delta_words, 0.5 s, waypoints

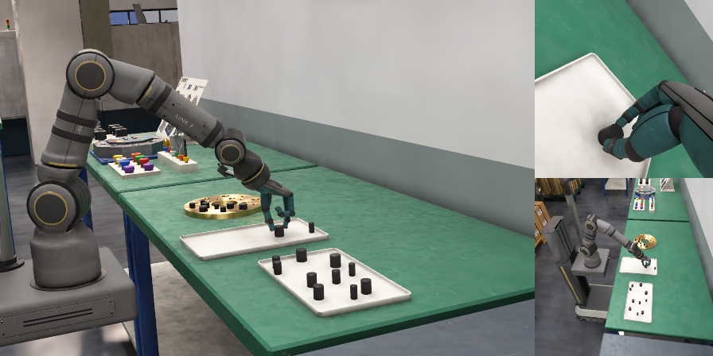R 3 410 1485, 0 100 0, 90 0 43, 9, tips 12 24 105, 12 54 106, 5 37 62. Base. Camera 441, -1 20 98, 100 5 0

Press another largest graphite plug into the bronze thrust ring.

R right 1 up 33 away 20 ccw 1 close 9t500509498i501490498m500500495
